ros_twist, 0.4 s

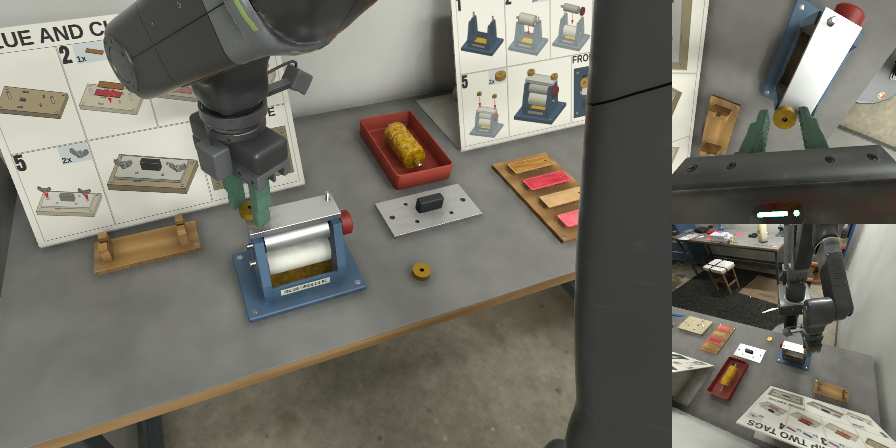R 583 -11 132, 0 0 -100, -99 -13 0, 35. Base. Camera 210 187 535, 50 -47 -72, -66 -75 2

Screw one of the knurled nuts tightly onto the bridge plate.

twist: {linear: {x: 0.000, y: 0.000, z: 0.000}, angular: {x: 0.00, y: -0.01, z: 1.95}}
gripper: {position: 0.035}
cmd_vel: {linear: {x: 0.000, y: 0.000}, angular: {z: 0.000}}
